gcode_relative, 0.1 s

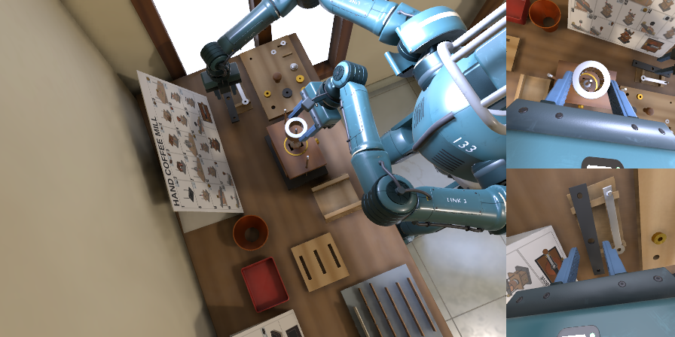R 521 -446 66, 0 0 -100, -100 9 0, 40. L 386 -181 230, 58 0 -81, 0 -100 0, 59. Base. Camera 576 215 1241, -3 -31 -95, -93 37 -9

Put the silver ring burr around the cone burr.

T2 G91 G1 X0.0 Y0.4 Z-9.5 A0.0 B0.0 C0.0 S45.2
